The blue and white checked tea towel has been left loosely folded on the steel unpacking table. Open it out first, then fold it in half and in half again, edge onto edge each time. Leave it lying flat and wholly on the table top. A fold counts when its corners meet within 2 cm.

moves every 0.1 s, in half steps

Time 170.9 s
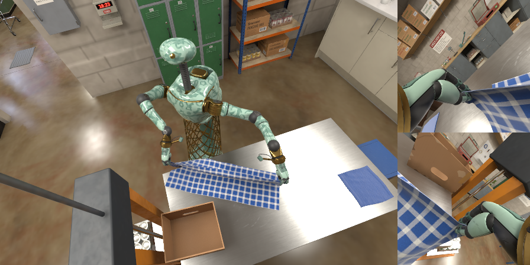C556 R427745368497599489472489405000t514534605i519542605m504540607e402679433 L577744333510596474466528590000t513465605i519456606m503462605e554717419

R507442546 L506442542
R508438548502500499500 L507438543
R510438549 L509436545
R510438549 L510438546
R510438549 L510440546
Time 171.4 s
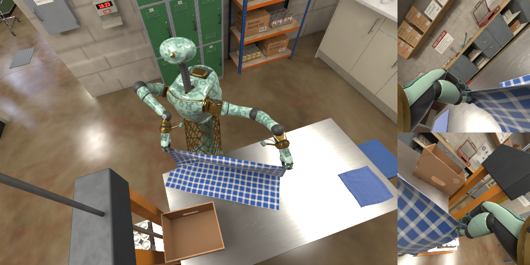C556 R430727381498599489472489405000t514534605i519542605m504539607e400667445 L580727345509596474466527590000t513465605i519456606m503462605e555717424

R511440551 L508438548
R510444549 L510442549
R509450545 L509450545
R504470533 L504470533
R499506511 L499504511
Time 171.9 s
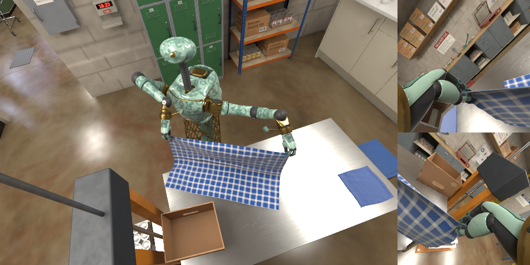C556 R432716391498599489472489405000t514534605i519542605m504539607e398661455 L583716355509596474466527590000t513465605i519456606m503462605e556715425

R497536490 L495534488
R494554471 L491554471
R491562461 L489562462e496518495
R487560456 L488560458
R486556455 L487556453
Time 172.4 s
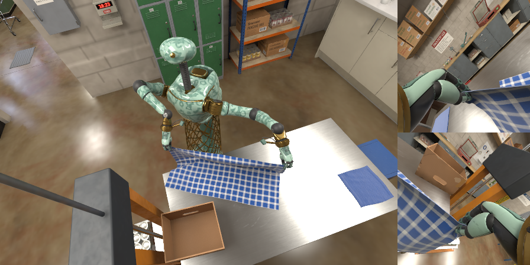C556 R430731381498600491472490405000t514534605i519542605m504539607e400666446 L580731345509596475466527590000t513465605i519456606m503462605e555719425

R484556453 L486554455
R486556452 L486552455
R487556451 L486554452
R487550453 L487550453
R488540463 L489538465
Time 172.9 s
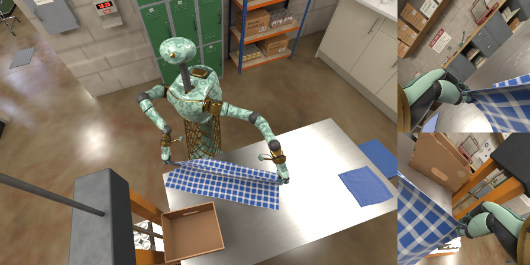C556 R427746367498600491472491405000t514534605i519542605m504539607e402678434 L577746331509596475466527590000t513465605i519456606m503462605e553717418

R491530474 L491526476
R494520484 L493518485
R496512493 L495510494
L496502501
hold
